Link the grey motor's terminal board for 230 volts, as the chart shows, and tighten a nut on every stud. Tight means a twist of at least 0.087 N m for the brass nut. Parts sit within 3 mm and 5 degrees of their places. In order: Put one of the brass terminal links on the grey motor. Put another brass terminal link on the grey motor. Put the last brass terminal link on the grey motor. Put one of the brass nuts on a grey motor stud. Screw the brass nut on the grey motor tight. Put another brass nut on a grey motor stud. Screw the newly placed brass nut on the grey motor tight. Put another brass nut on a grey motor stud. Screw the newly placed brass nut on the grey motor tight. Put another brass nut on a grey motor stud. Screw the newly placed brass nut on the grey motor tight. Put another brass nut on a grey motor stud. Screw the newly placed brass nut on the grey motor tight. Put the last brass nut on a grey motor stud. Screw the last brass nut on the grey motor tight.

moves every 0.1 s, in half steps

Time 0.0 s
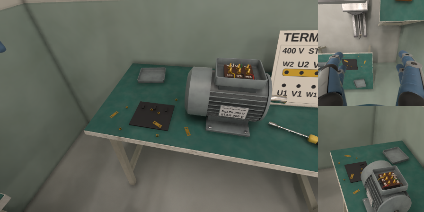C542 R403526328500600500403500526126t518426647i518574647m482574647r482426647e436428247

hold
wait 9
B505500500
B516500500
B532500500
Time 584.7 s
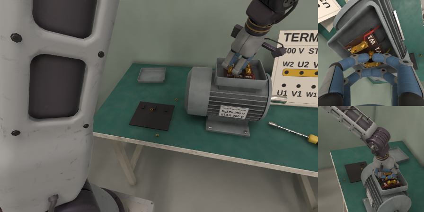C542 R558575375496594534429521433005t519490632i518510631m482505628r482495628e490477303

hold
Rt500516487i500478486m500483488r500517488
Rt500508494i500489494m500491495r500509495
Rt500499500i500499500m500499500r500501500
Ri500501500m500501500r500499500
Rt500499500
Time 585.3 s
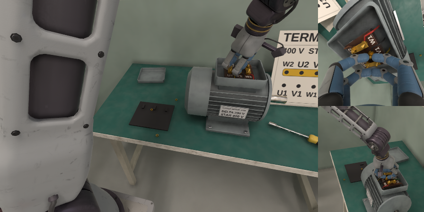C542 R558575375497594534429521433006t519489632i518510631m482507629r482493629e490477303

Rt500499500i500502500m500500499r500500499
Rt500498500i500502500m500501499r500499499
Rt500496499i500504500m500505500r500495500
Rt500498499i500502500m500505501r500495501
Rm500505502r500495502
Rt500501499
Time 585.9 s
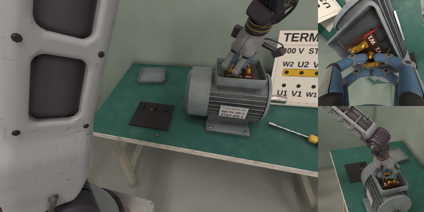C542 R558575375497594534429521433012t519486631i518514631m482512630r482488630e490477303

hold
R502498501
R502494501
R500490500
R498486499
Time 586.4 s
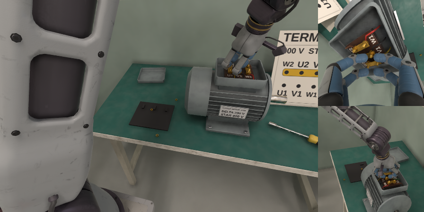C542 R558574375497594534429521433012t519486631i518514631m482513630r482487631e490477303

R498486499
R501490498i500500499
hold
R500498500
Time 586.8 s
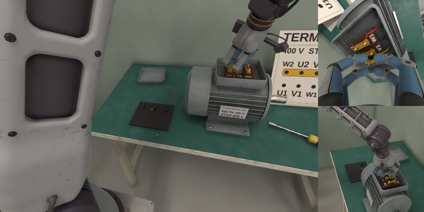C542 R558572375497594534429521433011t519486631i518514630m482513630r482487631e489477302

hold
Rm500501500r500499500
R500496500500498500500t500498500i500502500m500503500r500497500
R498488499500494500500
R496480498498490499500t500498500
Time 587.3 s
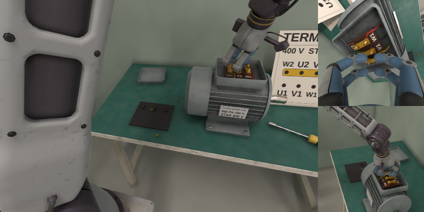C542 R558571375496594534430521432014t519485631i518515630m482515630r482485631e489476302

R494474499498484499500
R485470494497480501500
R473470488496476500500
R459478483495470497500
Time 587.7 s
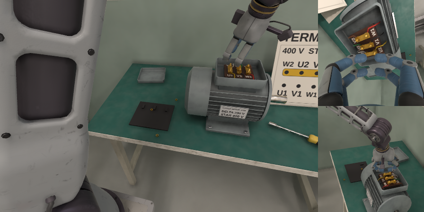C542 R554564373492595531441520422015t519484631i518516630m482516630r482484631e487475301

R448492479495466497500
R443500476496464500500
R443502476496462500500
R441504475495462497500
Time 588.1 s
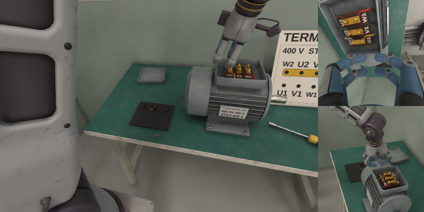C542 R542564368486596525464518409015t519484631i518516630m482516630r482484631e481472298

R438502471495464497500
R438502471495464497500
R440502472495462497500
R441506475495462497500
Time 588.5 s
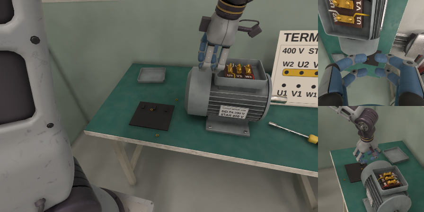C542 R529564362483597517491515402015t519484631i518516630m482516630r482484631e473469294

R443512476497464496500
R445518475497464496500
R447526476496464495500
R450534480496462495500
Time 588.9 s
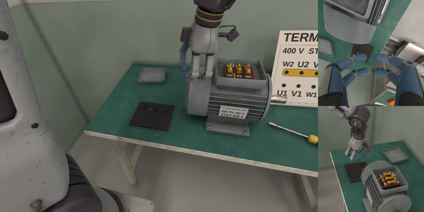C542 R517568356483598510518513402015t519484631i518516630m482516630r482484631e467467290

R449540484497462496500
R453546486498464495500
R457550488498464495500
R460552490500464496500
